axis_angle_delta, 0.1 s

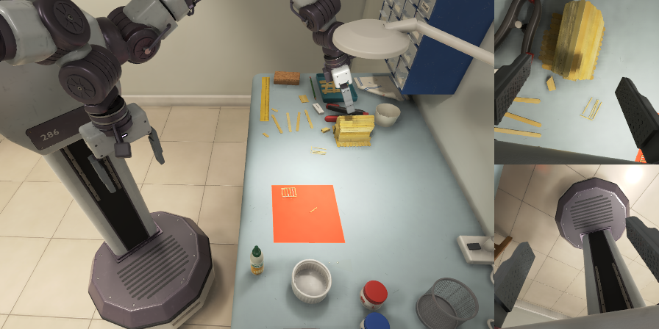R 306 44 267, 0 0 -100, 0 -100 0, 104. L 381 709 159, 26 28 -93, 74 -68 0, 95. Camera 798 -53 739, -53 43 -73, 66 75 -4

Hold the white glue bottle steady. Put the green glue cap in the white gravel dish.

right position: 0.0 0.0 0.0; rotation: 0.67 -0.73 0.10 0.1
left position: -0.4 -0.8 -0.4; rotation: -0.80 -0.14 -0.58 1.4
